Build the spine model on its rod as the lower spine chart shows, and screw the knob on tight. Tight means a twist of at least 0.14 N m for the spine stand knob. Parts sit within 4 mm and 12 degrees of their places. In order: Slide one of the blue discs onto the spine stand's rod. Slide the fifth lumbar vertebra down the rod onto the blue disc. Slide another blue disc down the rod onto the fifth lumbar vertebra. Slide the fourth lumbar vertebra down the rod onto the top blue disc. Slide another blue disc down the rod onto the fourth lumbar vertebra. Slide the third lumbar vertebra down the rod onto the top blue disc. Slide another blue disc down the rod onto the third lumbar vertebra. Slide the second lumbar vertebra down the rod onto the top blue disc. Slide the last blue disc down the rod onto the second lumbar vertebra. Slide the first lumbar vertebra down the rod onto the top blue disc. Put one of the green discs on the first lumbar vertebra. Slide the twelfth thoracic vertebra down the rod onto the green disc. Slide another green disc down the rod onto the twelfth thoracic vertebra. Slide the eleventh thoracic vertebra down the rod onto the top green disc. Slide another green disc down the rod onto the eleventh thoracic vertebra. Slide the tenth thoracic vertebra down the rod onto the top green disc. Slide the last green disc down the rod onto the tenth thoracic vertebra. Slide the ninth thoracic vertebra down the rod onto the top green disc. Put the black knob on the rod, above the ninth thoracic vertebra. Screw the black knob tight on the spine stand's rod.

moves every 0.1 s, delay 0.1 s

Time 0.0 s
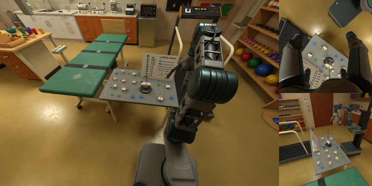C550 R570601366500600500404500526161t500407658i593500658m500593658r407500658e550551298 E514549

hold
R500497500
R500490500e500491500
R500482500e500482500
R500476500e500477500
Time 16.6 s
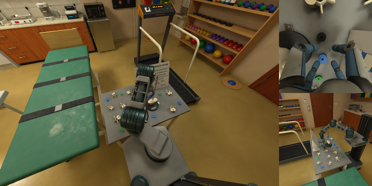C552 R522708406500600499537501593062t500460657i540500658m500540658r460500658e509592358 E478552

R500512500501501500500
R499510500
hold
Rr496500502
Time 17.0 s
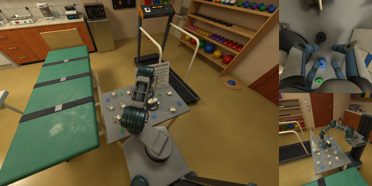C552 R523710407502600500538499593062t500460657i540500658m500540658r462500656e508593359 E478552

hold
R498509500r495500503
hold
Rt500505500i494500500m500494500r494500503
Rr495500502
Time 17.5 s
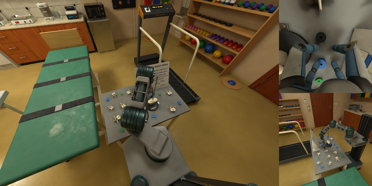C552 R523710407502600500538499593062t500460657i540500658m500540658r462500655e508593359 E478552

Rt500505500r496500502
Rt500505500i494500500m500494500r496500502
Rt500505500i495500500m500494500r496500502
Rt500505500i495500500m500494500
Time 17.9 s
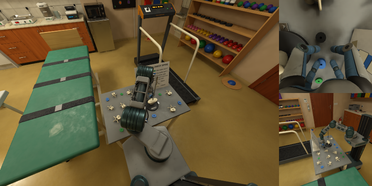C552 R523710407502600500538499593047t500467657i533500658m500533658r461500655e508593359 E478552

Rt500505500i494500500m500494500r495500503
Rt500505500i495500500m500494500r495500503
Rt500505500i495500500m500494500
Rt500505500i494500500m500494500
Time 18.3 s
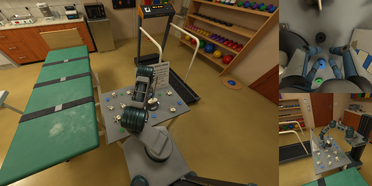C552 R523710407502600500538499593032t500474657i526500658m500525658r461500655e508593359 E478552

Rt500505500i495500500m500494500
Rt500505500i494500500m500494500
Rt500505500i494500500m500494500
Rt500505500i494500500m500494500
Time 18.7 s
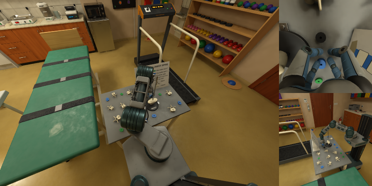C552 R523710407502600500538499593021t500479658i521500658m500519658r461500655e508593359 E478552

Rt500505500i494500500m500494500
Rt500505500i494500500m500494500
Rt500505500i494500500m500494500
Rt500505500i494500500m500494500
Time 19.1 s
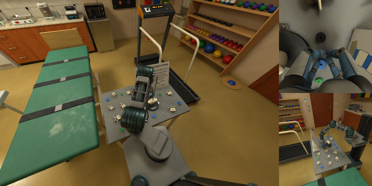C552 R523710407502600500538499593008t500485658i514500658m500512658r461500655e508593359 E478552

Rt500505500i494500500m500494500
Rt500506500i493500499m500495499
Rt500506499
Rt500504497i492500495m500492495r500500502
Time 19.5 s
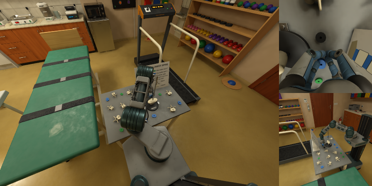C552 R523710407502600500538499593002t500490659i512500660m500510660r461500655e508593359 E478552

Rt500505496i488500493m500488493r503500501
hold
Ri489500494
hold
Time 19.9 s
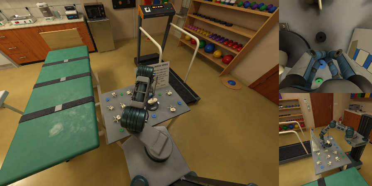C552 R523711407502600500538499593000t500491657i511500659m500508658r463500654e508594359 E478552

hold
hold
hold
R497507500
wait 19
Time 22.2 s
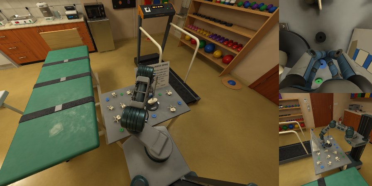C552 R523711407502600500538499593000t500491657i511500659m500508658r465500654e508594359 E478552

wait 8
R496506499
R494506500
R490505500
R487505499
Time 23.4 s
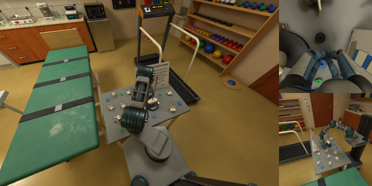C552 R521710407502600500538499593000t500491657i511500659m500508658r464500654e508593359 E478552

R485505499
R484505499
R482505500
R482504499
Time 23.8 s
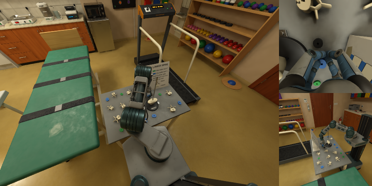C552 R515710407501600500538499593000t500491657i511500659m500508658r463500655e504593359 E478552

R484504499
R487504499
R491504500
R494504500
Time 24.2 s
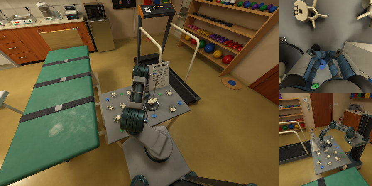C552 R511710407501600500538499593000t500491657i511500659m500508658r463500655e502593358 E478552

R496504499
Ri488500494r502500501
hold
hold
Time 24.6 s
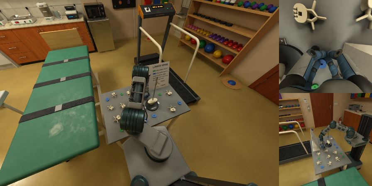C552 R511710407501600500537499593000t500491657i511500659m500508658r464500655e502593358 E478552

hold
Rr500500501
hold
hold
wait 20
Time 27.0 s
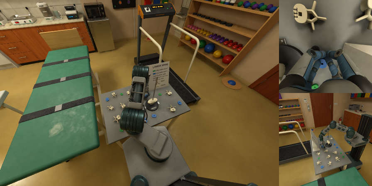C552 R511710407501600500537499593000t500491657i511500659m500508658r466500655e502593358 E478552

R499500499
R499495499
R500490500t500505498r500500501
R501486501t500506497i487500493m500488494r502500500
R501488501500500500500t500507497i485500493m500486493r503500499
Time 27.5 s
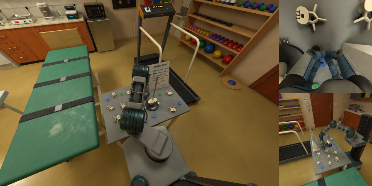C552 R511706407500600500537500593000t500491657i511500659m500508658r466500656e502590357 E478552

R500492500t500504500i494500499m500497499r501500502
R500496500
Ri494500498r501500502
R500500500r504500500
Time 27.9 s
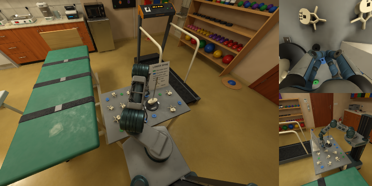C552 R511705407500600500537500593000t500491659i512500661m500509659r467500657e502589356 E478552

Rr505500500
Rr505500500
R502500500t500487498i510500497m500513498r509500500
R505499500t500478499i523500497m500525498r496500500
R511499499t500475499i527500497m500529498r487500500
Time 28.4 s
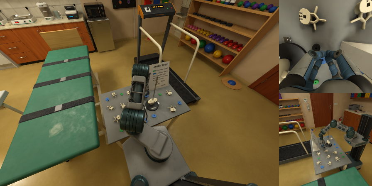C552 R511704407500600500537500593010t500485658i515500659m500514658r474500657e502589356 E478552

R518500499t500479500i521500499m500522499
R521502499
R520505499m500505500
R515506499
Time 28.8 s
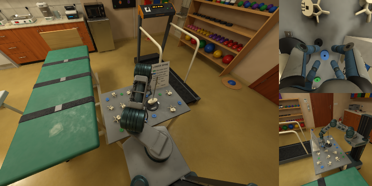C552 R519705407500600500537500593061t500460658i540500658m500540657r460500657e507589357 E478552

R509505500
R504503501
hold
hold
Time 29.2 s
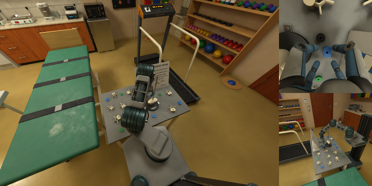C552 R522707407500600500537500593062t500459658i540500658m500540657r460500657e509590358 E478552

hold
R500501500
R499503501500499500500
R499506502500498500500
R499508502500497500500
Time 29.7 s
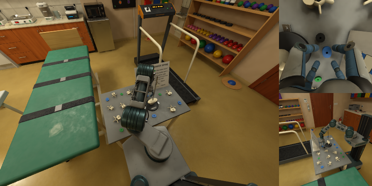C552 R521708407500600500536500593062t500459658i540500658m500540657r460500657e509591358 E478552

R499509502500497500500
R499508502500497500500
R500506501500497500500
R501504500
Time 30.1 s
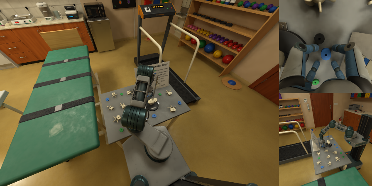C552 R521711408500600500532500595062t500459658i540500658m500540657r460500657e509594360 E478552

hold
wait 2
R499501500t500506500i495500500m500496500r505500500
hold
R499501500t500506500i495500500m500495500r505500500
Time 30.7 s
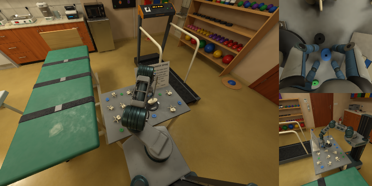C552 R521712408500600500531500595055t500464658i537500658m500538657r463500657e509594360 E478552

Rt500506500i495500500m500496500r505500500
Rt500506500i495500500m500496500r505500500
Rt500506500i495500500m500496500r505500500
Rt500506500i495500500m500496500r505500500
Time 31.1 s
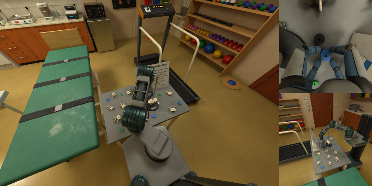C552 R521712408500600500531500595045t500470658i533500658m500534657r468500657e509594360 E478552

Rt500506500i495500500m500496500r505500500
Rt500506500i495500500m500496500r505500500
Rt500501499i500500499m500501500r505500500
Rt500500499i500500499r502500500
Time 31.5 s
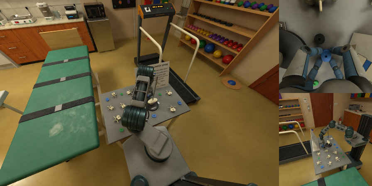C552 R521712408500600500531500595039t500474658i530500658m500532658r473500658e509594360 E478552

Rt500507497i491500497m500492497r506500497
Rt500512495i483500494m500485494r512500494
Rm500485495
Rt500510496
R500497499r512500495
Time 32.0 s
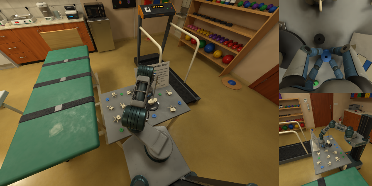C552 R521712408500600500531500595036t500476657i528500658m500531657r474500657e509594360 E478552

R499491499t500510496i484500494m500485495e497496494
R496481498
R492471496500501500500t500511496i483500493m500485494r513500494
R488463494m500484494
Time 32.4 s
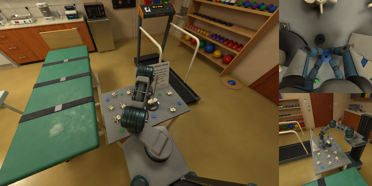C552 R520707407500600500532500595036t500476657i528500658m500530657r474500657e507589357 E478552

R482458492500501500500i482500492m500483493r514500494
R477456488500501500500t500513495i480500491m501481492r516500493
R476456486r517500493
R477456485499501500500m501481492
